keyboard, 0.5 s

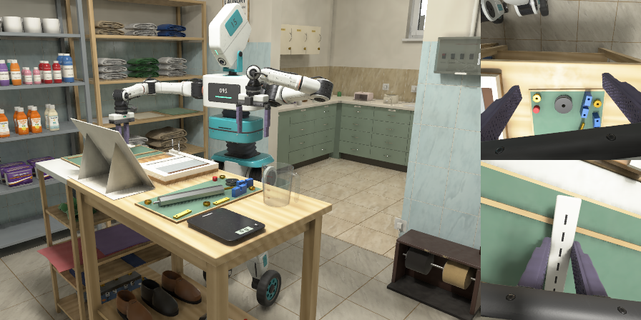R -613 497 2101, -1 100 -1, -58 -1 -81, 32. L 57 357 1765, 0 100 0, 82 0 -57, 128. Base. Camera 572, 0 26 96, 100 -1 0

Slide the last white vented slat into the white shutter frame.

R> d55 r70 s16 q20 x10
